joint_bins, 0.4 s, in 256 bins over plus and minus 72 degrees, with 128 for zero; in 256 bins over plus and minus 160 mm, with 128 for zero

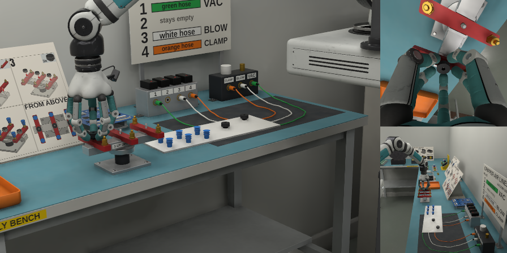R joints -50 59 68 0 53 -93, 489 519 981, 0 0 -100, -81 59 -1, 31, tips 0 -23 146, 23 -7 147, 13 19 147, -14 19 146, -23 -7 147. Torso joints 833. Camera -722 1301 1399, 71 -64 -28, -67 -74 -3

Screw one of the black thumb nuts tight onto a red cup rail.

128 128 128 128 128 47 49 128 128 128 128 128 128 128 128 128 128 128 128 128 128 128 128
